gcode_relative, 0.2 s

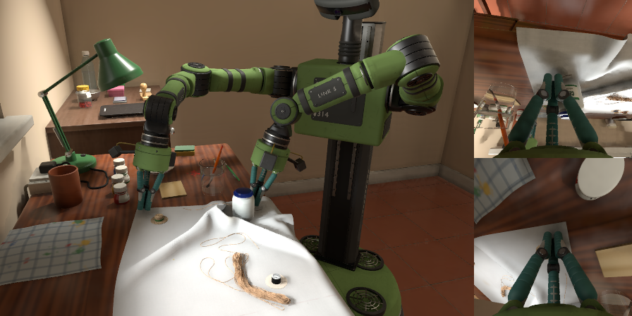R 656 -298 772, 32 -4 -95, -59 -79 -16, 6. L 502 -82 772, 26 -22 -94, 19 97 -17, 6. Camera 1219 288 1202, -80 -47 -37, -50 86 0

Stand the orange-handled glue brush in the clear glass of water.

T1 G91 G1 X1.3 Y-0.2 Z-3.3 A0.0 B0.0 C0.0 S8.1
T2 G91 G1 X-0.3 Y0.4 Z-4.2 A0.0 B0.0 C0.0 S8.1
